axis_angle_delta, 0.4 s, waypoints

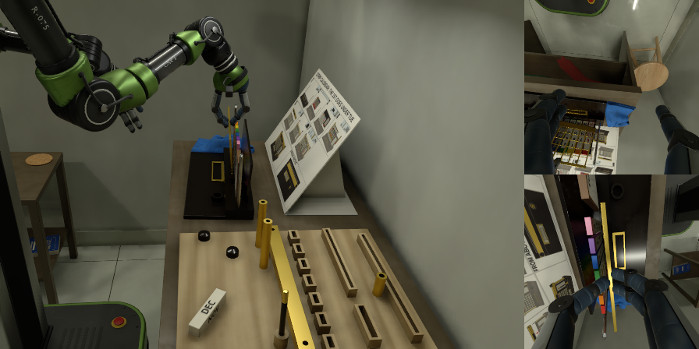R 488 147 974, 0 9 -100, -100 5 0, 0, tips 0 -10 145, 12 7 146, -12 7 146. L 232 296 922, 48 0 -88, 0 100 -1, 126, tips 0 72 146, 12 -71 147, -12 -71 147. Base. Camera 384 -962 1423, 16 86 -48, 99 -14 7

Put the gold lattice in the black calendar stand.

right position: 0.2 0.0 -1.0; rotation: -0.70 0.24 0.67 0.7; gripper: 0.0; thumb: 0.0 0.9 -0.4; index: 0.0 -0.8 -0.3; middle: 0.0 -0.9 -0.4
left gripper: 12.5; thumb: 0.0 0.0 0.0; index: 0.0 0.1 0.0; middle: 0.0 0.0 0.1
base: 0.0 0.0 0.0
